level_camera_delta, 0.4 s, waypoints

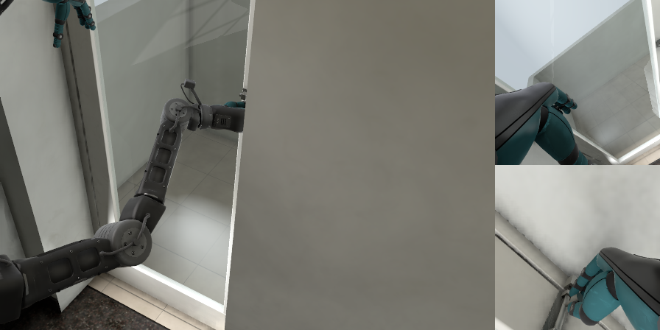R 81 752 1121, 60 17 78, 80 -4 -60, 6, tips 15 33 123, 20 56 126, 4 53 125, -12 48 122. L -377 585 1136, 0 100 0, -46 0 -89, 96, tips 15 12 123, 21 -106 124, 4 -106 125, -13 -107 122. Base. Camera 2004, 5 65 76, 100 -8 0

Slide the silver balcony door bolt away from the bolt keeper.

R476500514500500500494t502517494i499485494m501494497r500499500 L500500500 B500500500
